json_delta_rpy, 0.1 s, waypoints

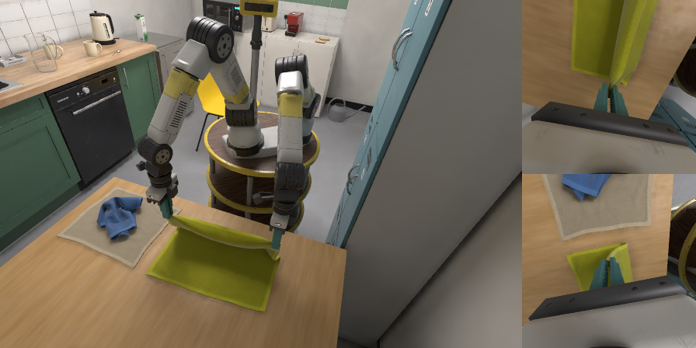R 335 -535 149, 0 0 -100, -74 67 1, 8. L 592 -245 149, 9 -8 -99, -74 67 -12, 8. Camera 1045 -583 873, -68 39 -62, 44 90 8

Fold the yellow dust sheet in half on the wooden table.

{"right": {"position": {"x": 34.7, "y": -30.9, "z": -45.8}, "rotation": {"roll": 0.0, "pitch": -0.4, "yaw": 0.1}}, "left": {"position": {"x": 34.5, "y": -31.7, "z": -44.7}, "rotation": {"roll": -5.3, "pitch": -5.8, "yaw": 0.3}, "grip": 0.06}}
